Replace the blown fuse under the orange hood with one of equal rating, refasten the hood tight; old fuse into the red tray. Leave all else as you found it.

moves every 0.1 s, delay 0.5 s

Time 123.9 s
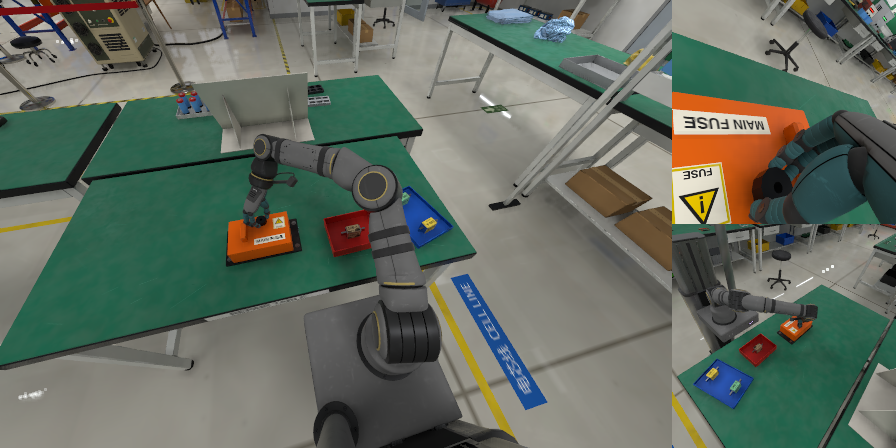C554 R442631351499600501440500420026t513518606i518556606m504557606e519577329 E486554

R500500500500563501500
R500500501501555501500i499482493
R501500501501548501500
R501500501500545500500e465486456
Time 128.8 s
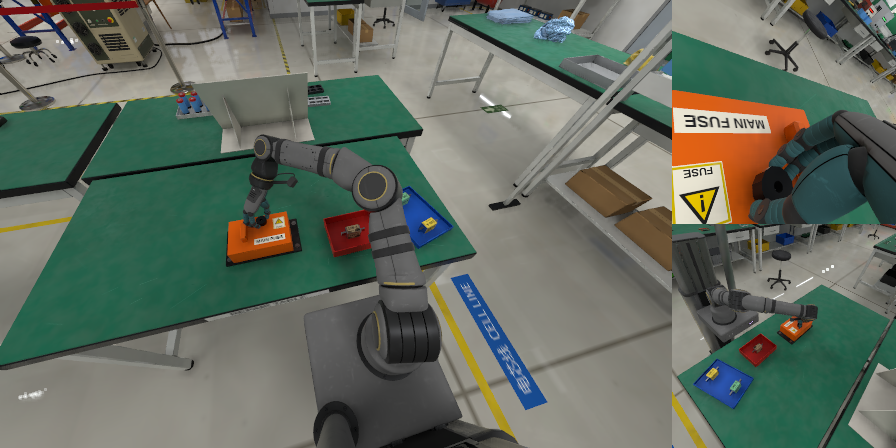C554 R441631351499600500440500420026t513518605i518557606m504557606e519577329 E486554

R500500500500569501500t503528490i498482493m500490496
R500501500500567500500
R500500501500560500500
R501500501501552500500
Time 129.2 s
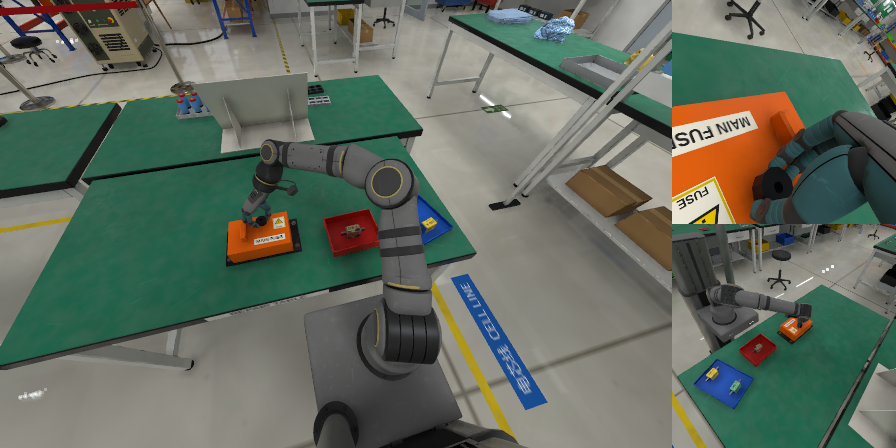C554 R441631351500600501410501457024t512519604i519555606m503556605e528567324 E486554

R501500501501547501500e466483453
R501499501501545500500
R501499501500545500500
R501499501500547500500
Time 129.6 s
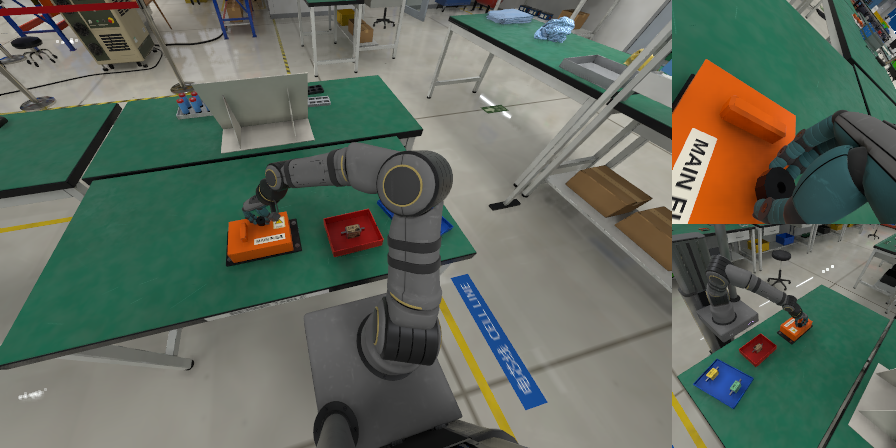C554 R441632351501600500406501535023t511520604i517555605m503557605e523549305 E486554

R502499501501554500500
R502499502501562499500
R502499502501567499500
R502500501501569498500
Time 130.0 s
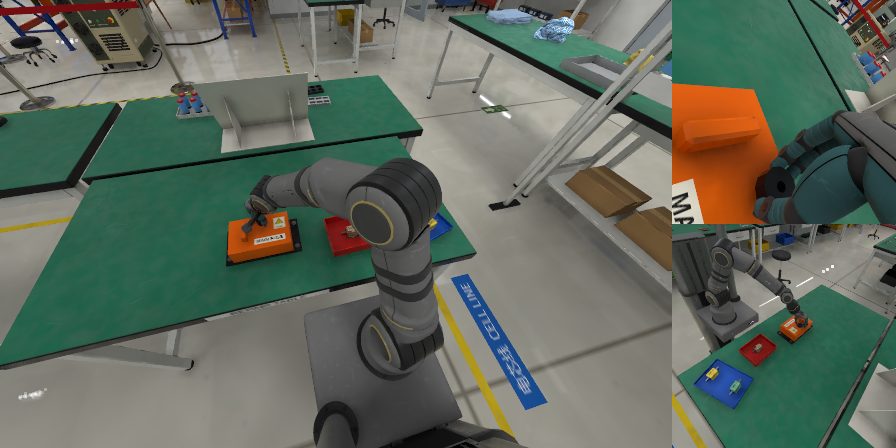C554 R441632351500600499438501579023t512521604i517556605m502557605e512545291 E486554

R502500500501570498500
R502500500500566498500t501520494i500485495m501492497
R502500499500545499500t500507499i500495499m500497500
Rt499500500i500501500m500501500
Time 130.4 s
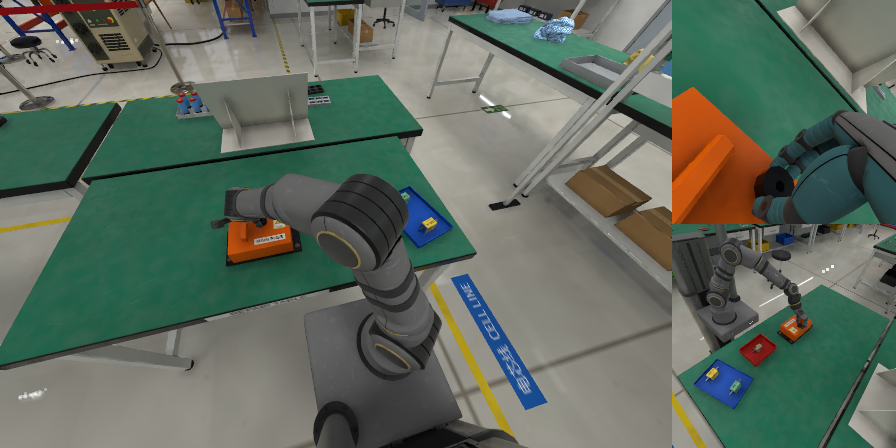C554 R441631352499600499503501600023t513521604i517556605m503557605e502548288 E486554

R501499498500504500500t500499500i499502500m500502500
R501500499500494500500t500499500i499502500m500502500
R500500499500474500500t499498500i500502500m500502500
R500499500500453500500t499495500i500505500m500505500
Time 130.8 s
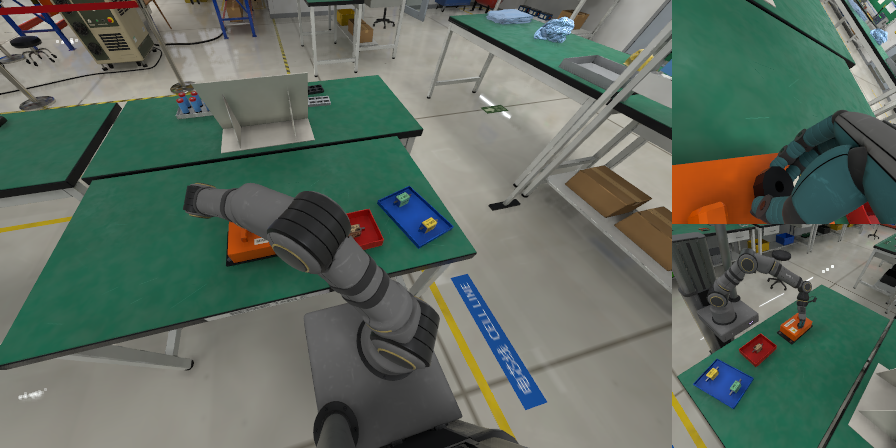C554 R441631352500600500572500570024t514520604i517556605m503557605e487559292 E486554

R500499499500437500500t499493499i501507499m500506499
R500499499500432500500t499496500m501505500
R500499498500430500500i501502500
R500499498500431501500t500501500
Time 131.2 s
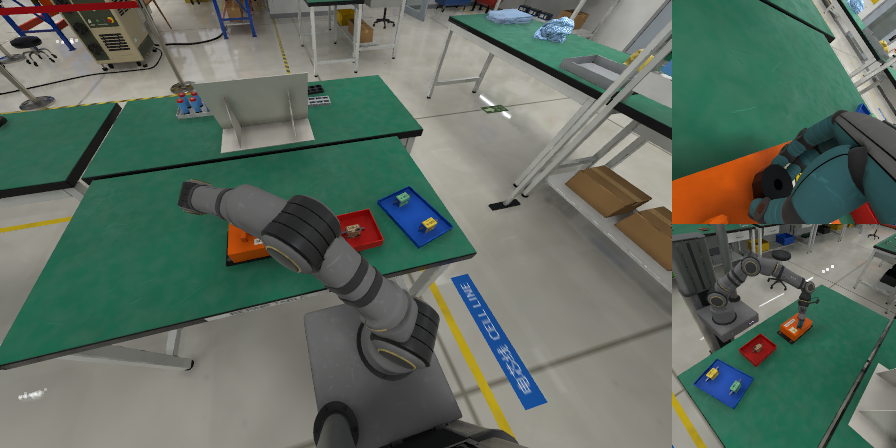C554 R441632352501600500569500572029t514518605i517560606m503559606e488559292 E486554

R501499498500438501500t500501500
R501499499500446501500
R501499501500451501500
R501500502500454501500
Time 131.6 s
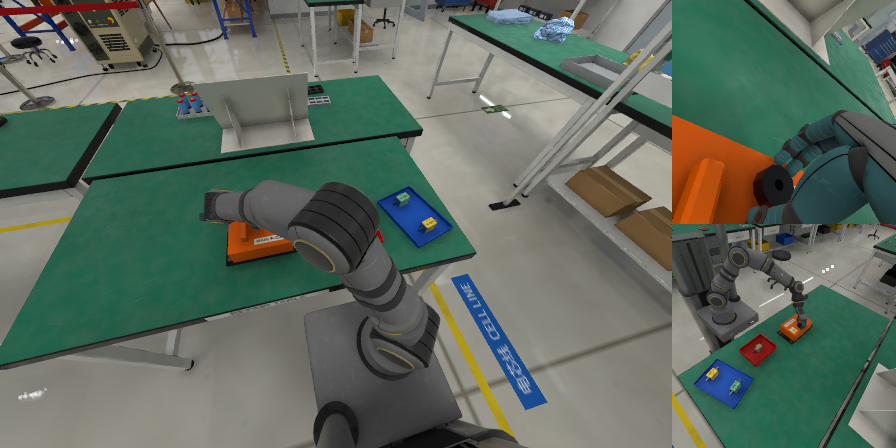C554 R441632352501600500499500600040t513512604i518566605m503565605e501548288 E486554

R501499502500455501500e539512545
R501498501500454501500
R501496501499447502500
R501495502499439502500
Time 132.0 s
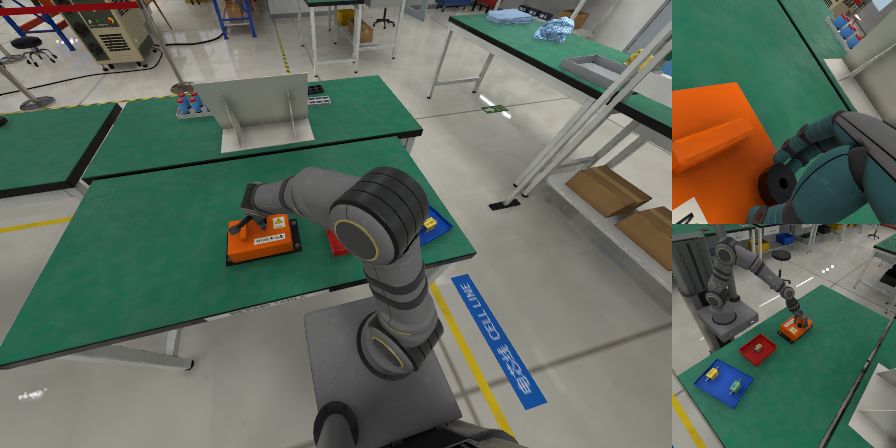C554 R441632351502600500435501576039t513513604i518565606m504565606e512545291 E486554

R501496503499433502500
R502497503499431502500
R503499503498431501500
R503500501498433500500
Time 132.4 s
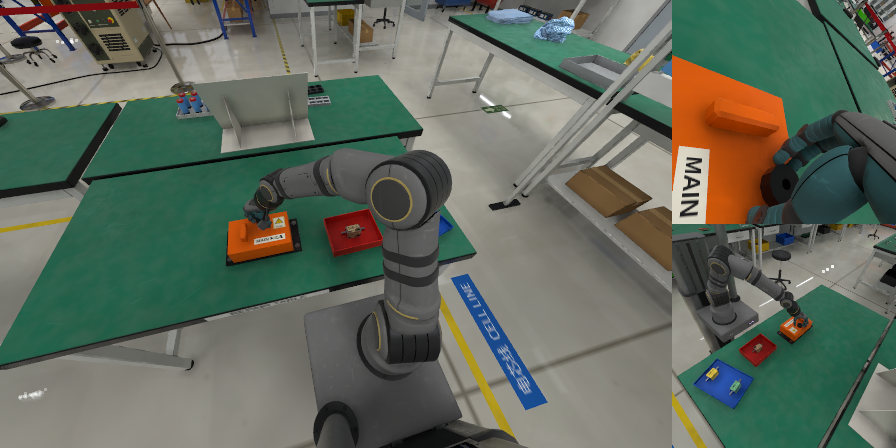C554 R441632350502600501404502529039t513513604i518565606m504565606e525550307 E486554

R502501501499451500500
R502501500499473500500
hold
hold
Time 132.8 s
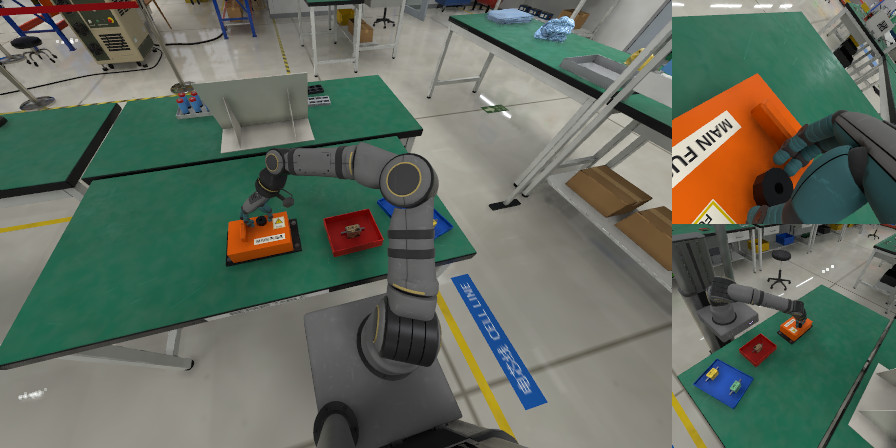C554 R441631351500600501413500451039t513513604i518565606m503565605e529570326 E486554

hold
R500499501500501500500t500502500i500497500m500497500
R500499501500502500500t500508500i500492500m500492500
R500499501500503500500t500512500i500487500m500487500
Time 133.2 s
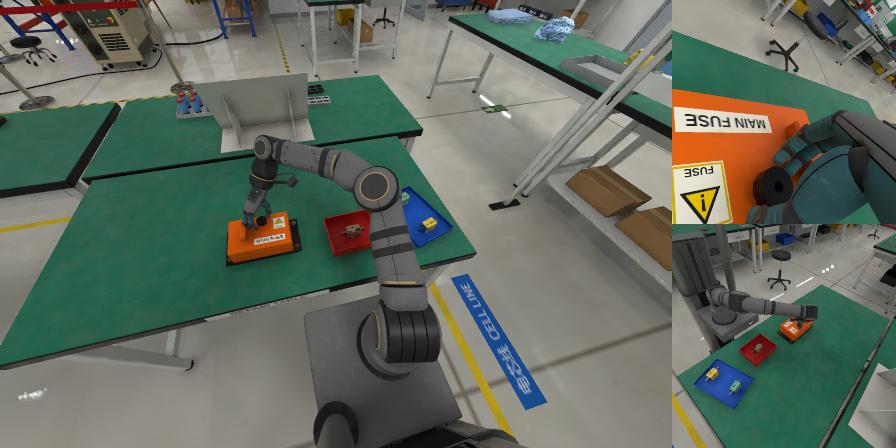C554 R442631351499600500442500419039t513513604i518565606m504565606e519579330 E486554

R501500500500507500500t500511500i500491500
R500499499500525500500t500498500i500496500m500497500
R500500499500547500500t501510498i499493498m500497498
R500500500500562500500t502521493i499488495m500494496
R500500500500568500500t503530489i499483493m500492496
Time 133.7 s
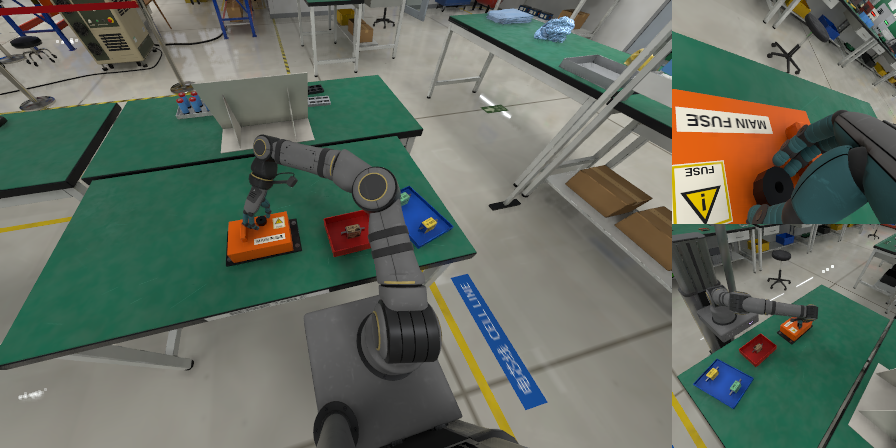C554 R442631351499600500441500420031t513517605i518560606m504561606e519579330 E486554

R500500500500570500500t504528490
R500500500500569501500t504528490i499482494m501490497
R500500500500562501500
R501500500500554501500
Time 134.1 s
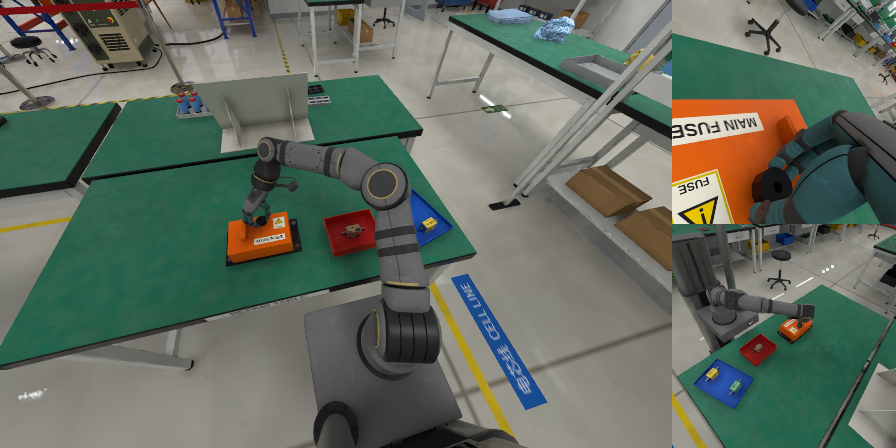C554 R441631351500600501423500437027t512517605i518556606m503556606e525574328 E486554

R500500500501548501500e462479449
R500499500501545500500
R500499500500545500500
R500499500500546500500
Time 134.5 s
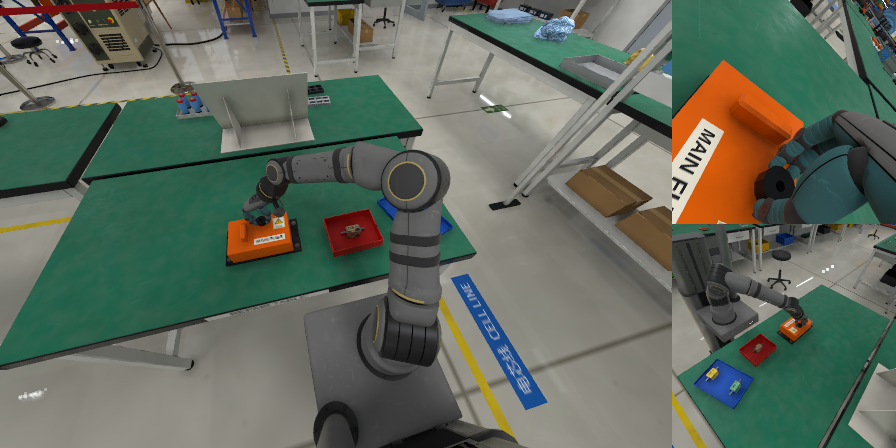C554 R441632351501600500403501523024t511520604i519556605m503557605e525550307 E486554

R500499501501552500500
R501499501501560500500t506526491m500488495
R501499501501567499500
R501500501501569499500
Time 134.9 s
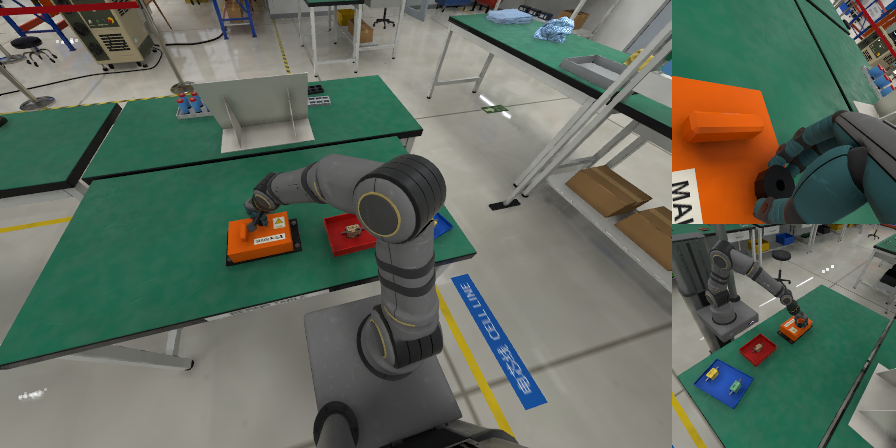C554 R441632351501600500431501573023t511521604i519556605m503557606e513545292 E486554

R501500501501570499500
R501499500501568499500t502523492i498484494m501491497
R501499499501550499500t500510498i499493498m501497499
Rt499500500i500501500m500501500
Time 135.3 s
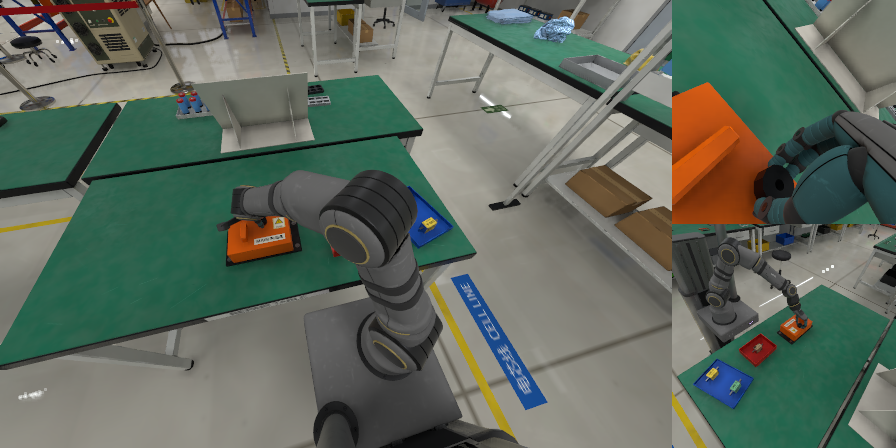C554 R441632352500600499488501599023t513521604i519556606m503557605e502547288 E486554

Rt500499500i501501500m500501500
R500500499500498500500t500499500i500501500m500502500
R500500500500480500500t500498500i500502500m500502500
R500499500500459500500t500496500i500504500m500504500
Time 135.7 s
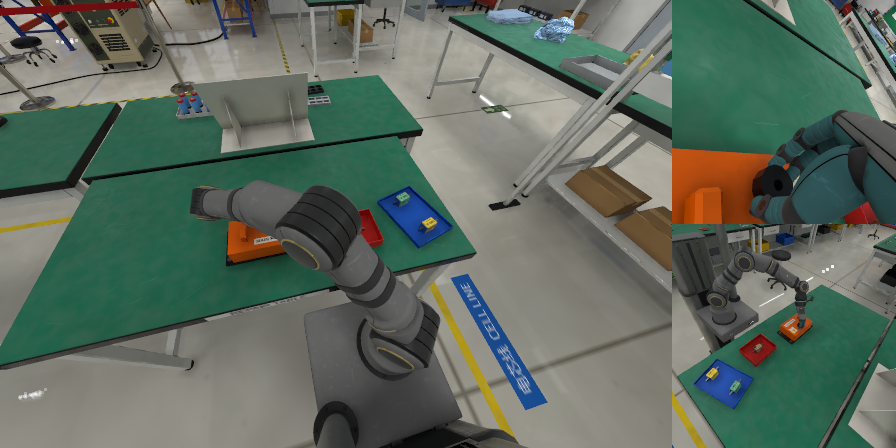C554 R441632352500600500565500576023t514520604i519556605m503556605e488558293 E486554

R500499499500442500500t500494500i499508500m500508500
R500499499500435500500t499496500i499506500
R500500498500433500500i499503500m501503500
R501500499500433500500
